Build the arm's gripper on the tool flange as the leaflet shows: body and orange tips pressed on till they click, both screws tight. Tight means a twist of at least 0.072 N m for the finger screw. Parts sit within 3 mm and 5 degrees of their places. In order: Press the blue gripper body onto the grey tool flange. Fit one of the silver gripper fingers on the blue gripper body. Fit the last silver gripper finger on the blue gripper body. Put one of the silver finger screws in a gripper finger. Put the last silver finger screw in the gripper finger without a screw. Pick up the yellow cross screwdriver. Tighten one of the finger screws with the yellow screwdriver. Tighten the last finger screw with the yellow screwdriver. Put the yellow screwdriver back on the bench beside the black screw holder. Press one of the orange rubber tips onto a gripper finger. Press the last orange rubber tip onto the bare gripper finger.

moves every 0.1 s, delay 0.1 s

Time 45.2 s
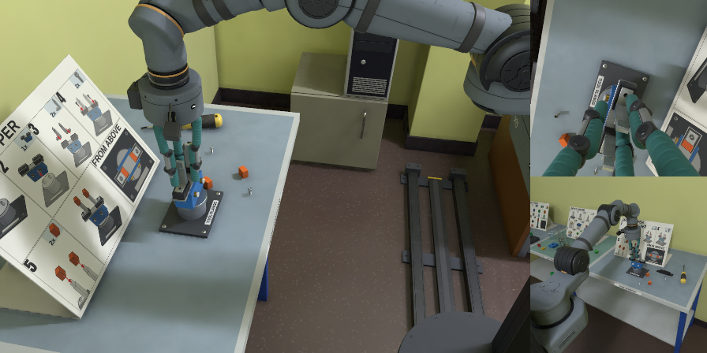C542 R461649423499600499435499424028e518561416

R500494500
R500486501
R501474501
R503466502500499500500
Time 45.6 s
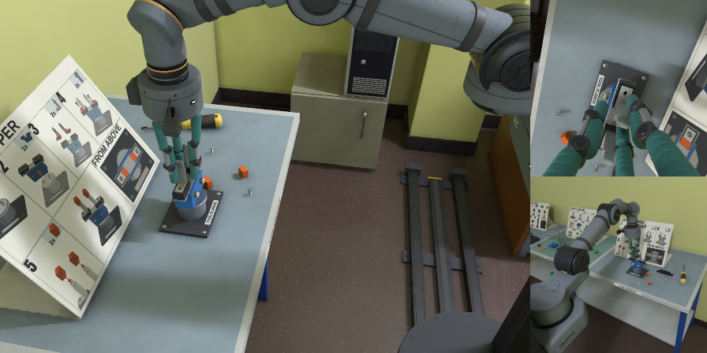C542 R461646423499600499435499424028e519559416

R508465506500496500500
R517470511500492499494
R529480518500487499500
R540491523501482499500
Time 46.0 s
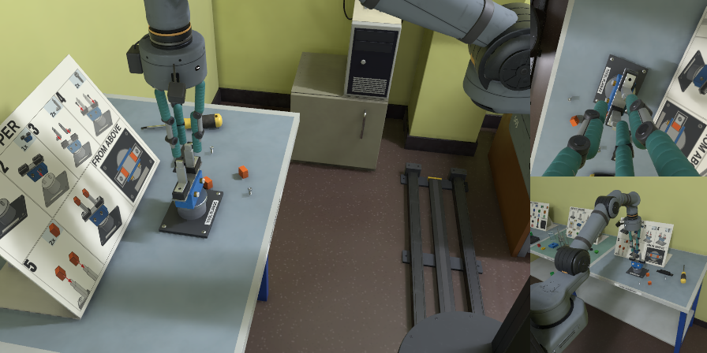C542 R465632426499600499440499420027e523549418

R545498526501479499500
R544501526500478499500
R538510523500481498500
R530520519500486498500
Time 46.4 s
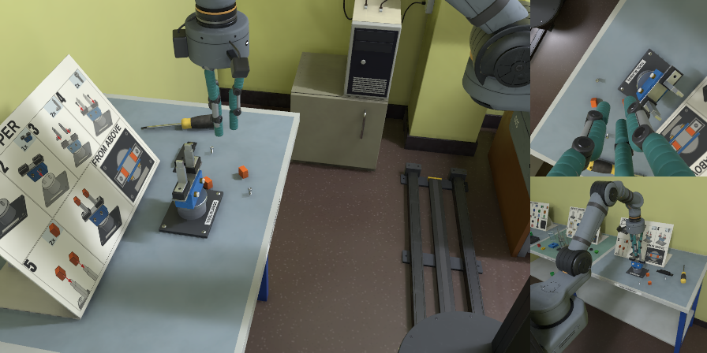C542 R483630436499600500467500406022e536532423

R518534510500492499500
R509546504500496499500
R503553500
R500554500
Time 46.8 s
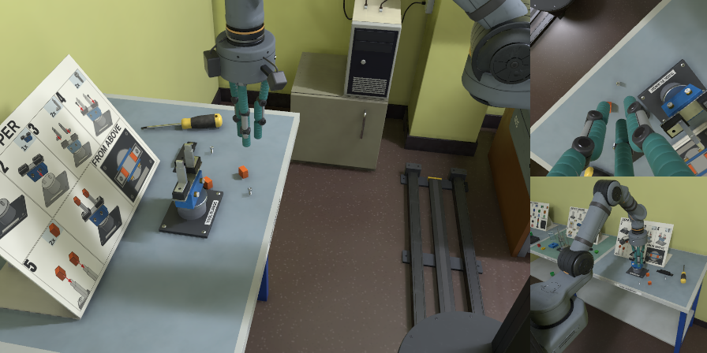C542 R492644442500600500481500402022e536533428

R499550500
R499542501
R499530501
R499518500
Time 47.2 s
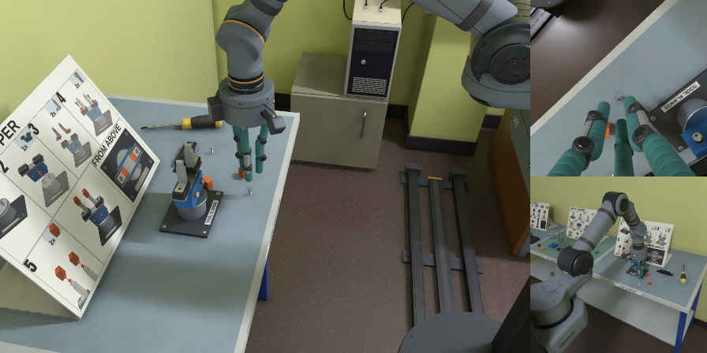C542 R492666442501600500482500402022e527546431

R499508500
R500502500
hold
hold
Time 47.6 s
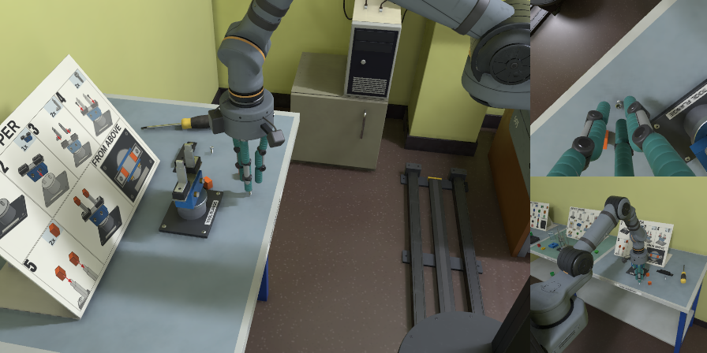C542 R492671442500600500481500402022e526550431

R499507500
R499514500
R499514501
R499510501
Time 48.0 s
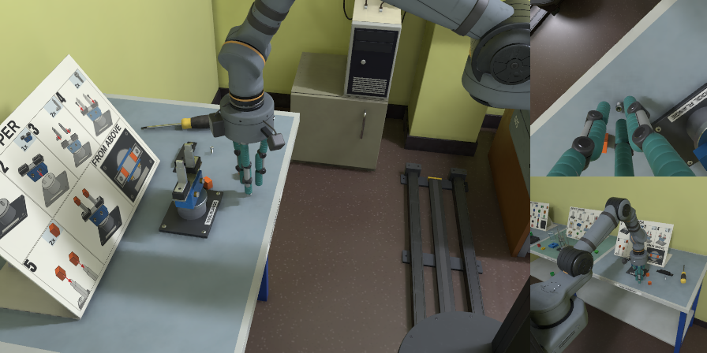C542 R492673442501600500481500402022e524552431

hold
R500501500
hold
R500500500500500500478
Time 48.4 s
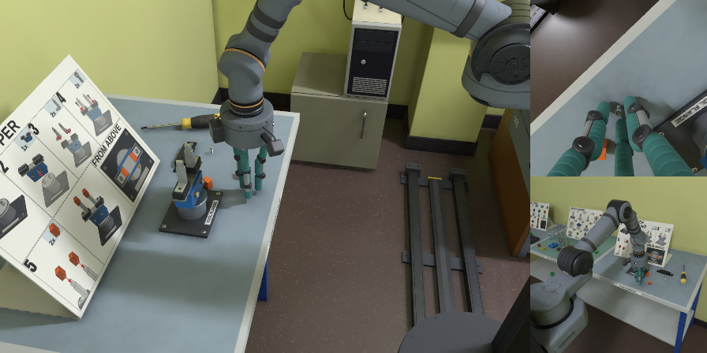C542 R491676442500600500481500402022e524554432

hold
hold
hold
hold
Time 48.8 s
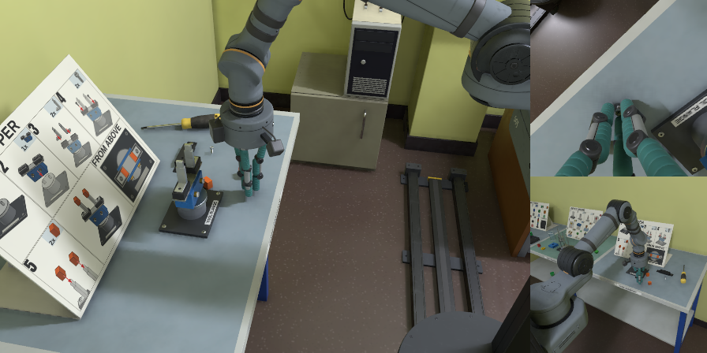C542 R491676442500600500481500402008e524554432

hold
hold
R499496500
R499492500
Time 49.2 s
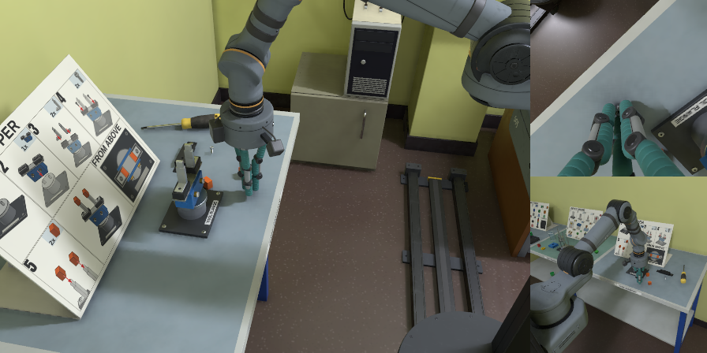C542 R491676442500600500481500402008e524554432

R500488501
R501487501
R500491501
hold
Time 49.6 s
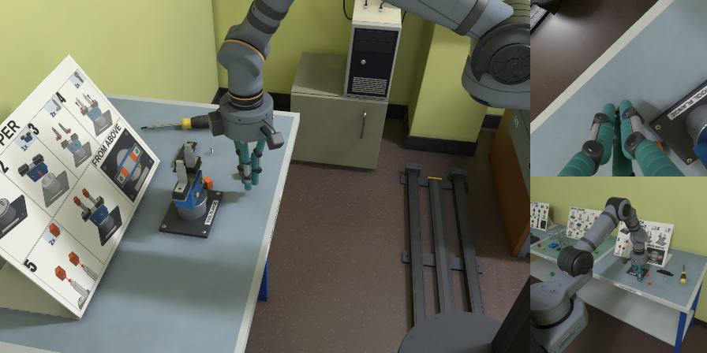C542 R491671442500600500481500402008e525550432

hold
hold
R500491500
R500481499
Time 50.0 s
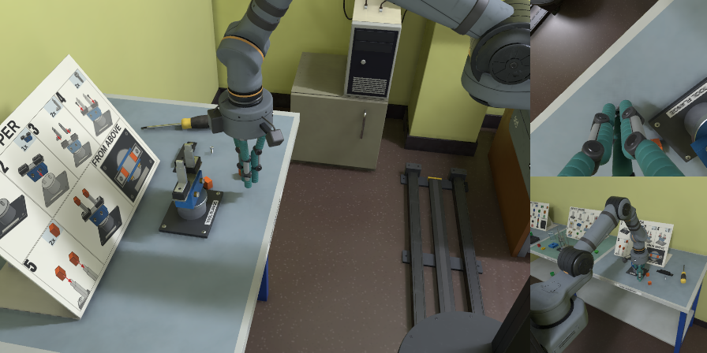C542 R491671442500600500481500402008e525550432

R501465499
R501452499
R500444500
R498444499500499499500
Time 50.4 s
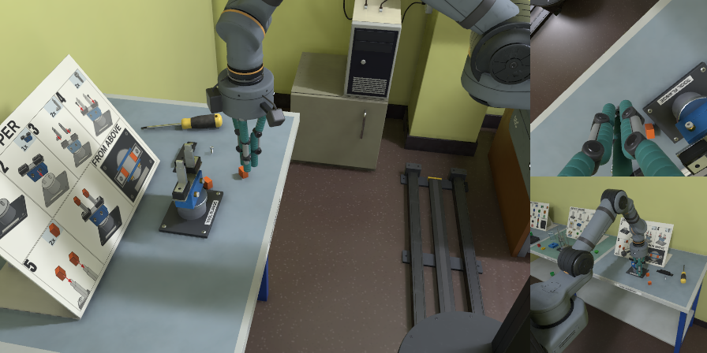C542 R491656442499600500481500402008e531540430

R495451496500493499500
R492461492500484499500
R486476488501472498500
R480489484501462498500
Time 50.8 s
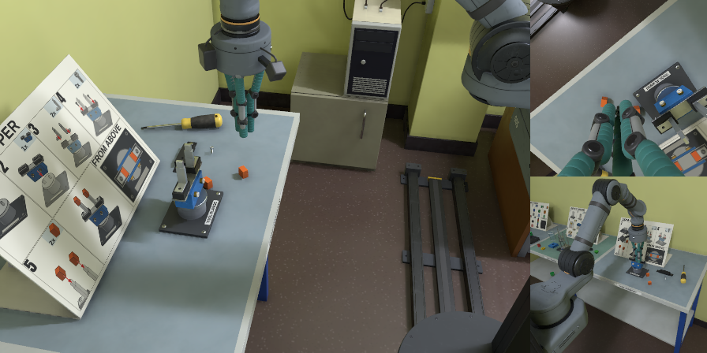C542 R489635440500600500493500400008e538531427

R476498482501456498500
R474501481501453499500
R475501481501453499500
R476500481500453499500
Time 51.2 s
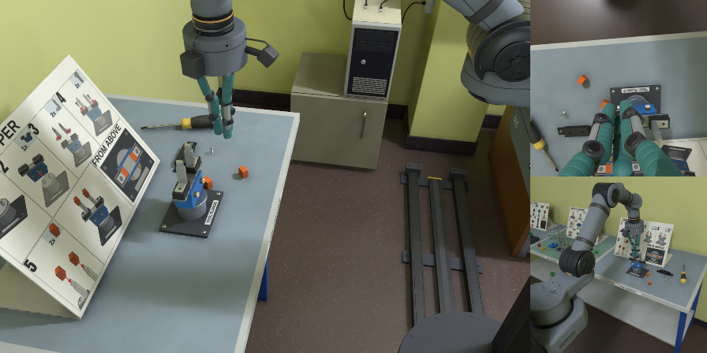C542 R481632434502600502545501411008e532536423

R475500480500453498500
R474500480500453498500
R474501480500453498500
R476503481500455498500
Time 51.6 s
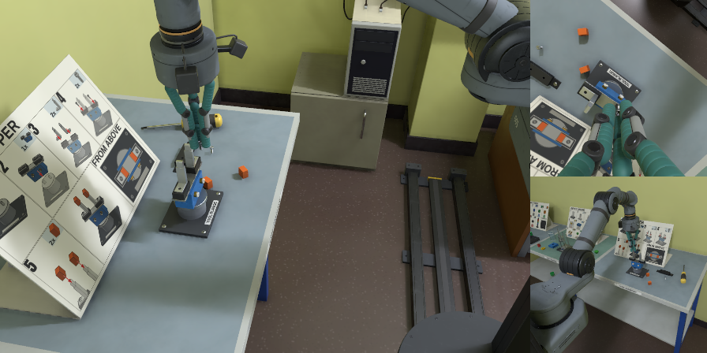C542 R469632425503600504596499471008e525547418

R480510483501462498500
R485519488501472499500
R491527495500484500500
R495530501500494500500
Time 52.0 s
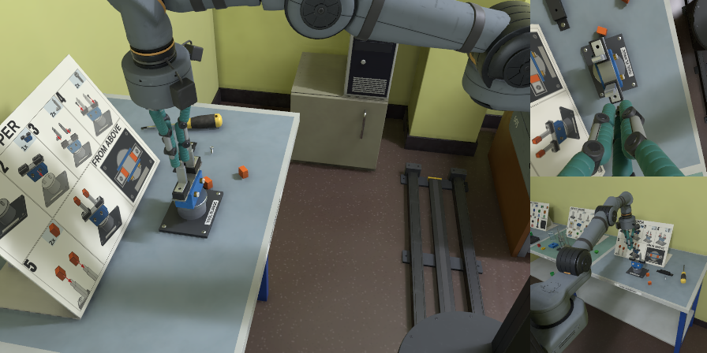C542 R461635418503600506597496523008e517564411

R497524502500498500500
R498516500
R499508500
hold
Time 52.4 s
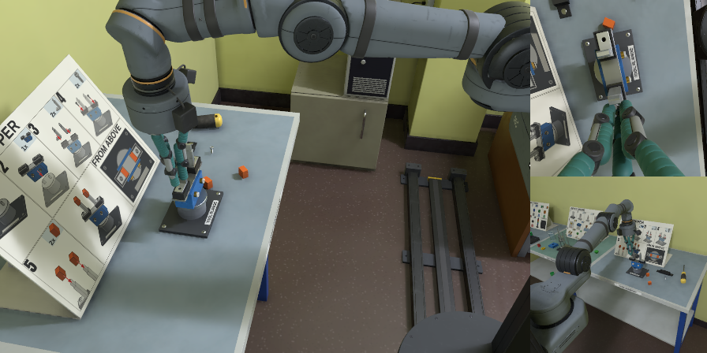C542 R459647417503600507594495533008e516571411

hold
hold
R501501500
R501503501
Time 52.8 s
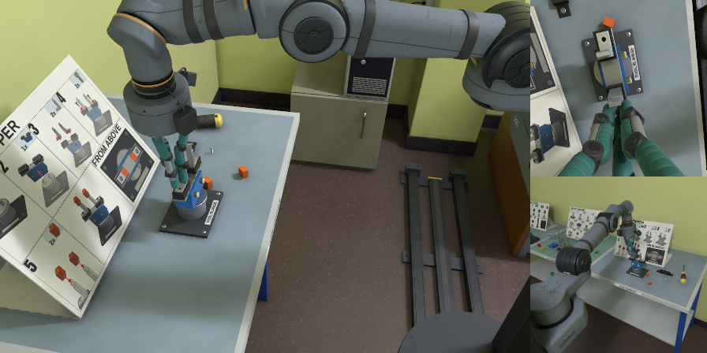C542 R459647418503600507594495533008e516571411

R500504501
R500504500
R500503500
R500503499
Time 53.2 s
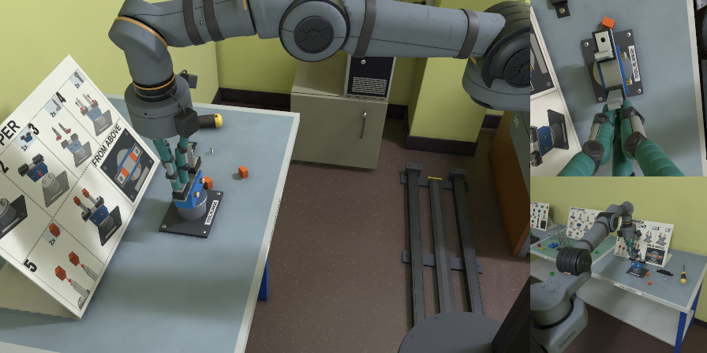C542 R459649418503600507594495533008e516571412

R500503500
R500503500
R500502500
hold
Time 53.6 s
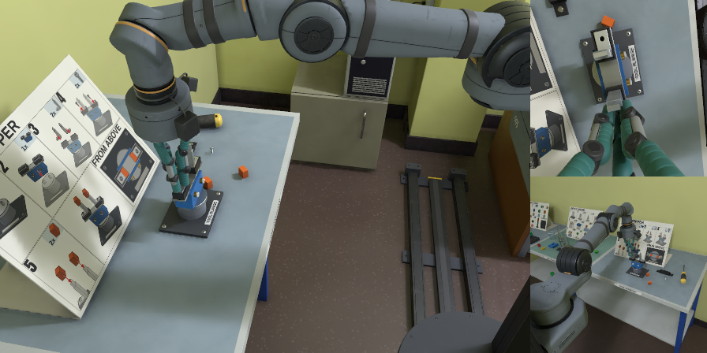C542 R459650418503600507594495533008e516571412

hold
R500503500
R500506500500500500515
R500505500500500500511
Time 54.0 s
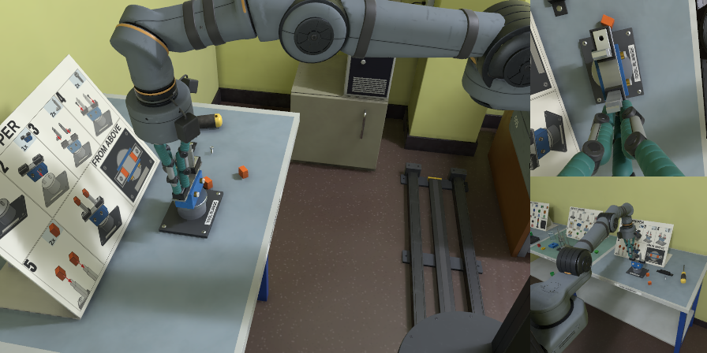C542 R459651418503600507594495533008e516571412

hold
hold
R500500500
R500494501
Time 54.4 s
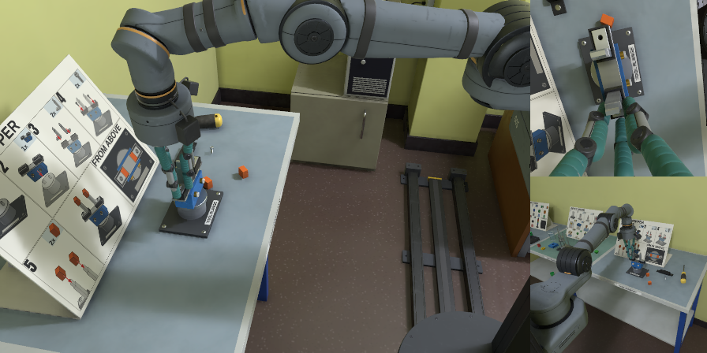C542 R460652417503600507594495533019e516572412

R500486501
R501475502500501500500
R503468505500502501500
R504469516500506501500
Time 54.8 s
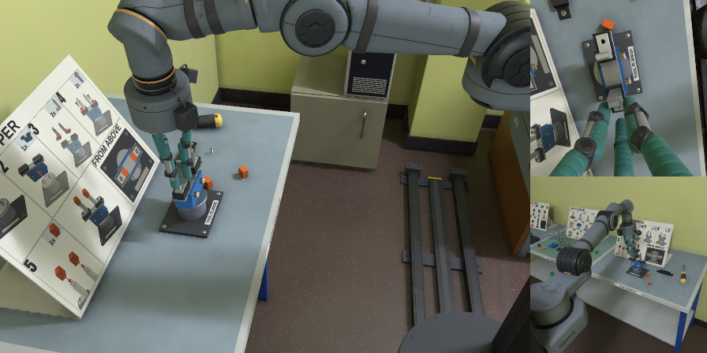C542 R460644418503600507595495532019e516569412

R506475529500512501503
R508484542499519502500
R510492551499525504500
R510496555499531505500
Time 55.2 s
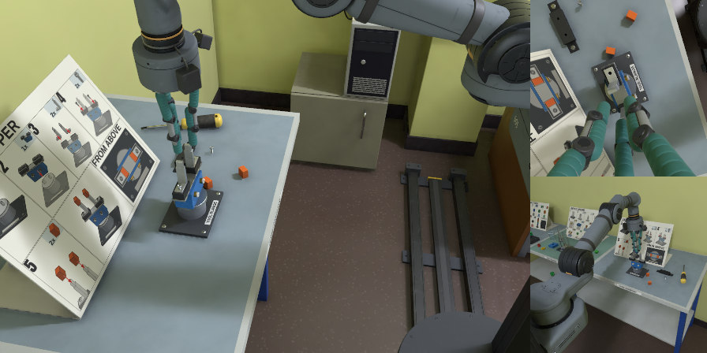C542 R462635432501600506599499510022e520558420

R509498554498534505500
R508507550498532505500
R507518545498529505500
R505531538499522504500
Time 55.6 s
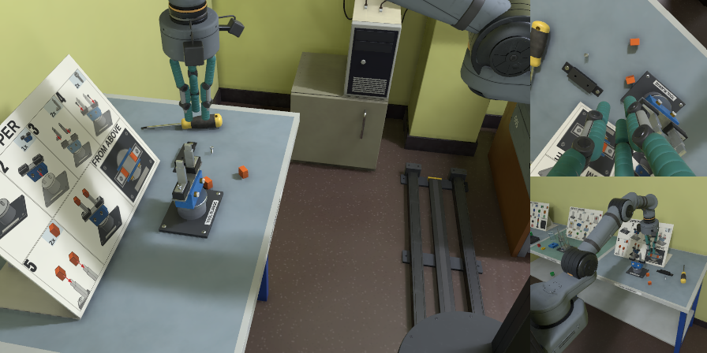C542 R466636455496600504593506463022e525552434

R505541534499515502500
R505548530499511502500
R504549528500510502500
R503546524500508502500
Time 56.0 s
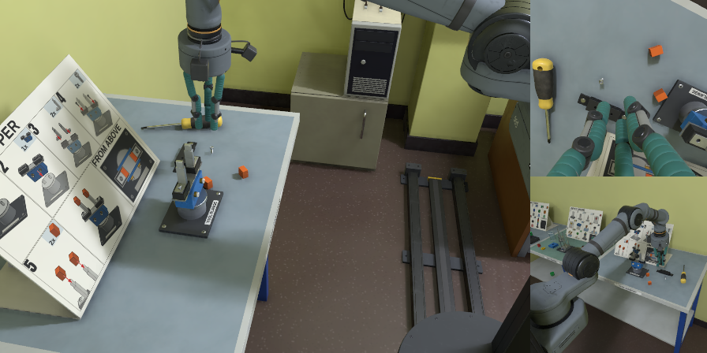C542 R469655470493600504581508442022e525560445

R500540518500506502500
R498529511500504501500
R498518505500502501500
R498508501
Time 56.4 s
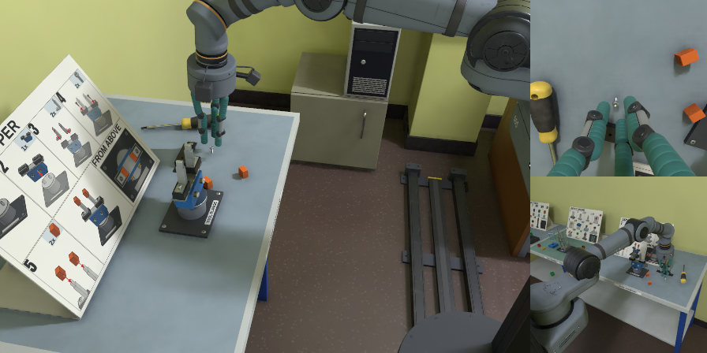C542 R469670477493600504575508435022e525574451

R499503500
hold
R500500500
hold
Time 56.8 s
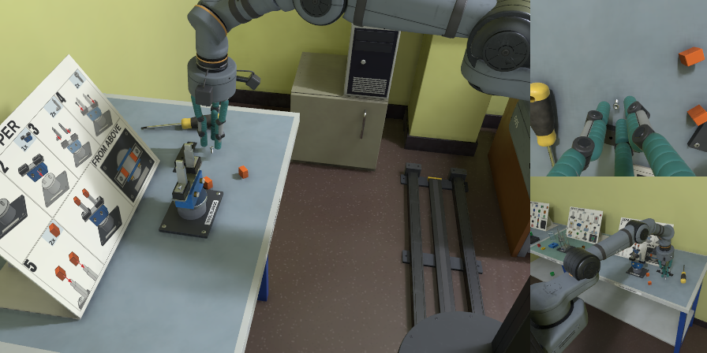C542 R469671477492600504575509435022e525576451

hold
R499506502
R499513503
R499513503
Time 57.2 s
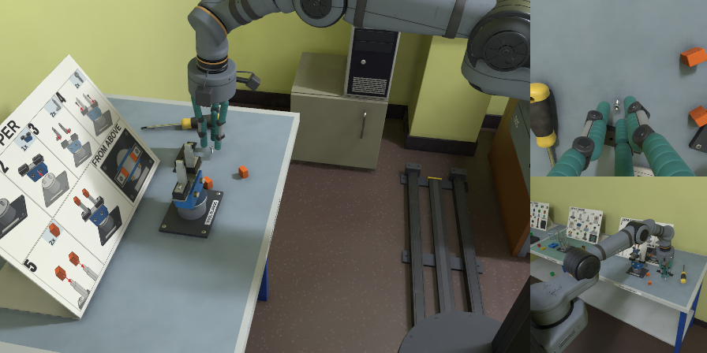C542 R469673477492600504575509435022e525577451

R499509502
hold
hold
R499500500500500500478
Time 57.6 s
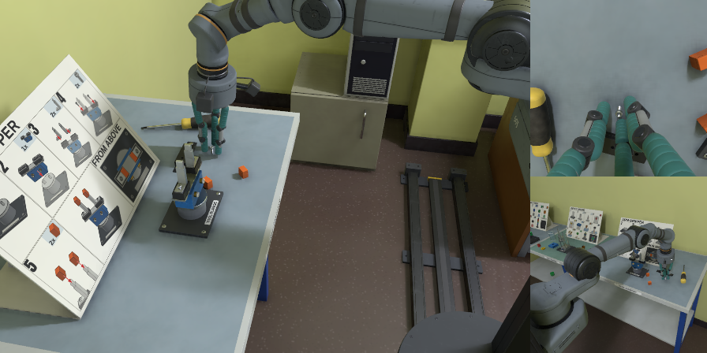C542 R469676478492600504575509435022e525582452

hold
hold
hold
hold
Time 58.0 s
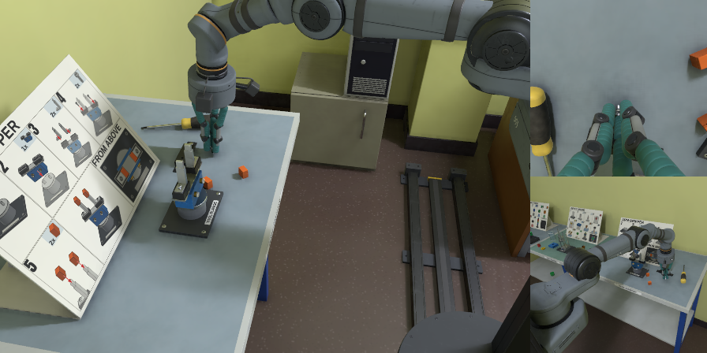C542 R469676478492600504575509435008e525582452

hold
hold
R500496499
R501492499
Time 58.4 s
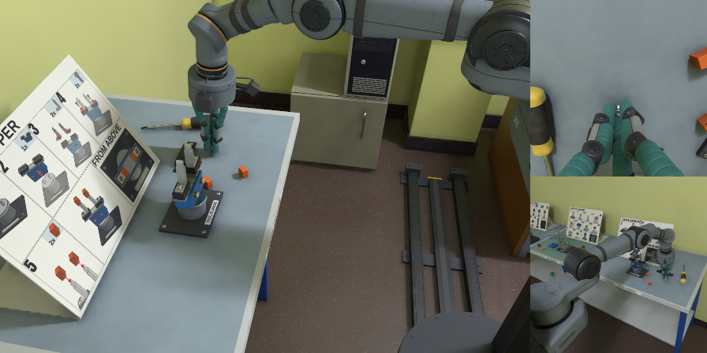C542 R469676478492600504575509435008e525582452

R502487499
R502486500
R502491500
R501497500
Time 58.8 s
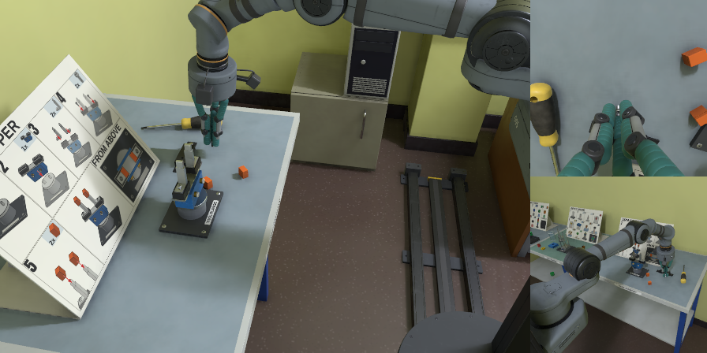C542 R469671478492600504575509435007e525576451

hold
hold
R499494495
R497487488
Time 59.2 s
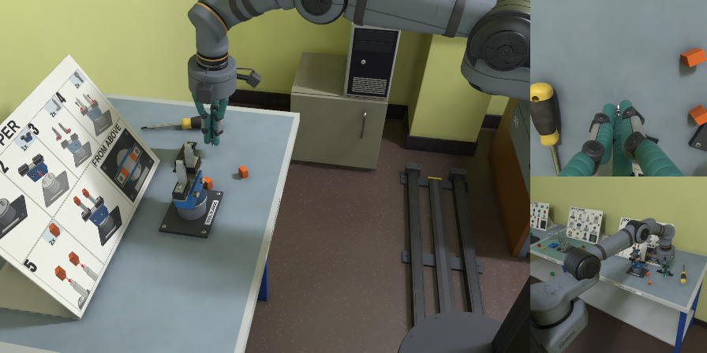C542 R469670478492600504575509435007e525575451

R496476476499500499500
R495468466499500498500
R495462459499500497500
R495461455498500496500
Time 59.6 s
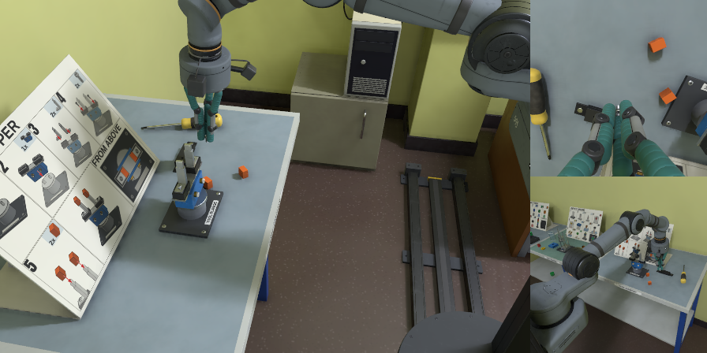C542 R467659466493600503575507435008e524566446

R495460455498500496500
R495462457498500496500
R496472462
R497485469499500498500
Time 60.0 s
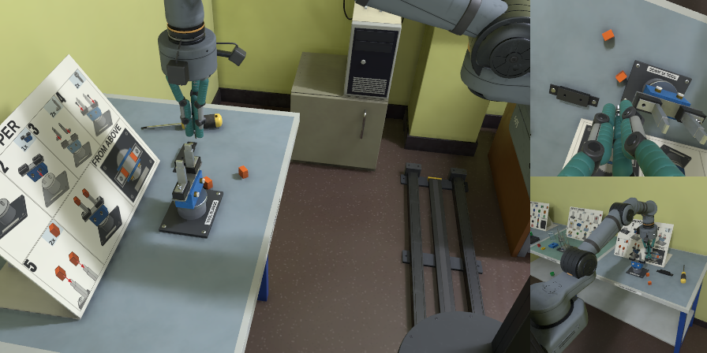C542 R464642447497600501576503435007e523557434

R497504480
R498518491
R499521497
R499515499
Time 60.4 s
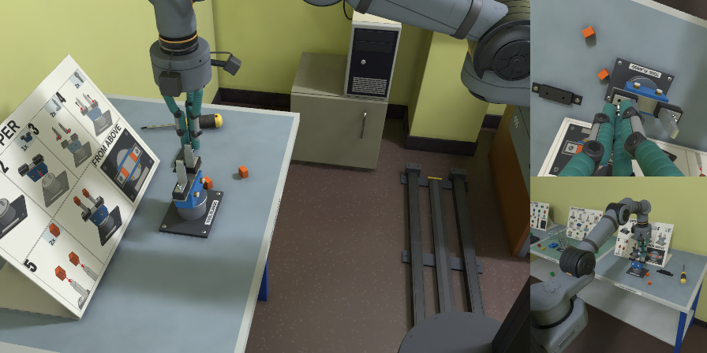C542 R464645440499600500576501434007e521558429

R500507500
R500502500
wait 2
R500501500
R500502500
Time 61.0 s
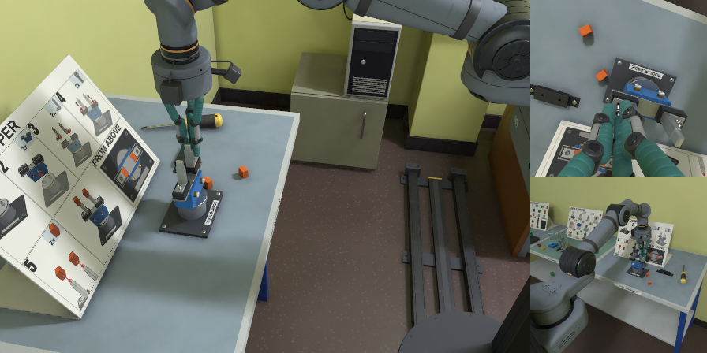C542 R464648440499600500576501435007e521559429

R500503500
R500504499
R500504499
R499503500
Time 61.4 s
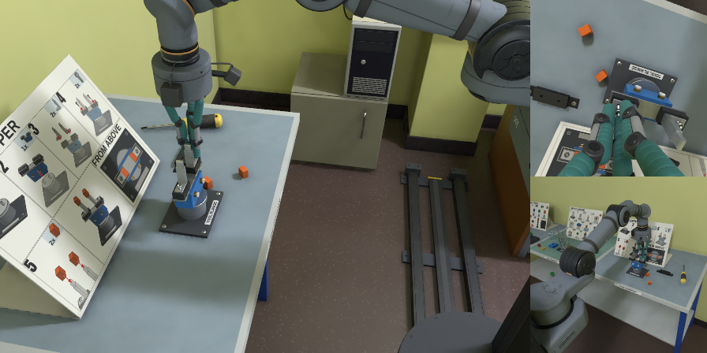C542 R464649440499600500576501434007e520560429

R499502500
R500502500
R500502500
hold
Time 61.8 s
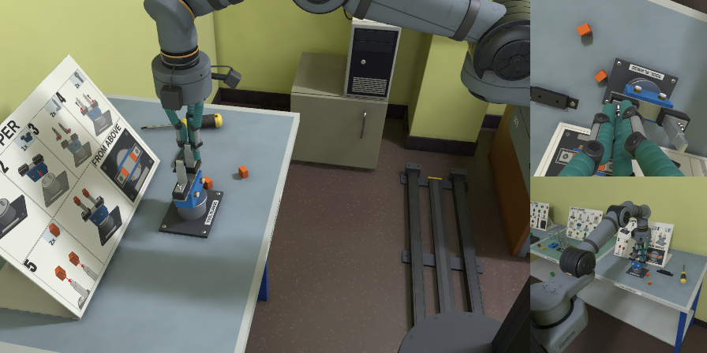C542 R463650440499600500576501435007e520561429

hold
hold
R500503500
R501506500500500500514
R501505500500500500511
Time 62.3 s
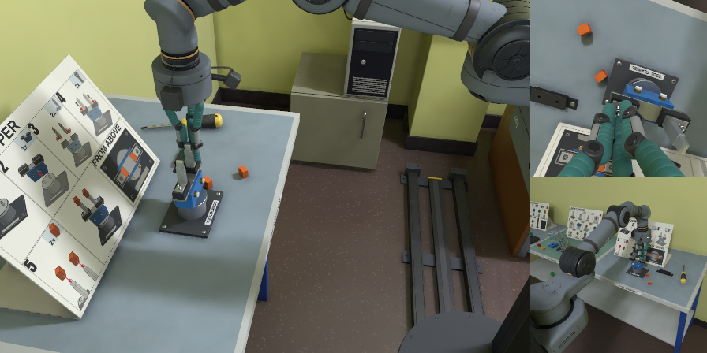C542 R463650440499600500576501435007e520561429

R500502500
hold
R500500500
R500494500
